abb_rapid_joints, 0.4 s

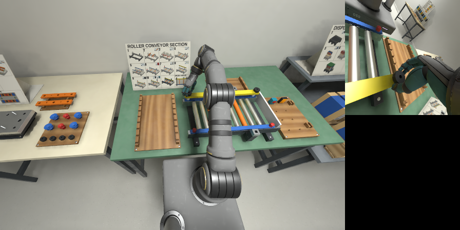R joints 5 53 -2 48 28 105 -134, 522 20 940, 0 0 -100, -63 78 0, 36, tips 12 15 105, 20 63 105, 5 64 105. Torso joints 505. Base. Camera 12 153 1465, 57 -4 -82, -7 -100 0
MoveAbsJ [5.0,53.4,-2.0,47.7,27.9,105.4,-134.4], vmax, fine, tool0;
g_MoveTo 36.0;
Set_thumb [12.4,14.7,104.6];
Set_index [20.2,63.2,105.3];
Set_middle [5.2,63.5,105.5];
Set_torso [504.6];
Set_base [0.0,0.0,0.0];

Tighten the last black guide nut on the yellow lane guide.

MoveAbsJ [5.1,53.3,-2.0,47.8,27.9,105.4,-134.4], vmax, fine, tool0;
g_MoveTo 11.8;
Set_thumb [14.0,36.0,99.7];
Set_index [18.8,50.7,103.4];
Set_middle [5.3,50.8,102.4];
Set_base [0.0,0.1,0.0];
